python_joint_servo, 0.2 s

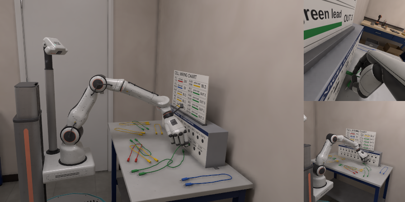R joints 15 21 91 -60 61 95, 690 -290 47, 33 -3 -94, -12 -99 -2, 0, tips 24 55 155, 26 78 158, 9 62 98, -14 57 87, -30 57 78. Torso joints 284. Base. Camera 25 -1375 573, 37 91 -20, 93 -37 4
arm.servo_j([0.269, 0.372, 1.589, -1.049, 1.062, 1.658])
arm.gripper.move(0.000)
arm.move_thumb(0.024, 0.055, 0.155)
arm.move_index(0.026, 0.078, 0.158)
arm.move_middle(0.009, 0.062, 0.098)
arm.move_ring(-0.014, 0.057, 0.087)
arm.move_little(-0.030, 0.057, 0.078)
torso.move(0.284)
base.move(0.000, 0.000, 0.000)

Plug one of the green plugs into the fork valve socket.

arm.servo_j([0.266, 0.383, 1.570, -1.048, 1.065, 1.654])
arm.move_thumb(0.027, 0.075, 0.143)
arm.move_index(0.030, 0.056, 0.144)
arm.move_middle(0.009, 0.062, 0.094)
arm.move_ring(-0.014, 0.058, 0.083)
arm.move_little(-0.030, 0.058, 0.075)
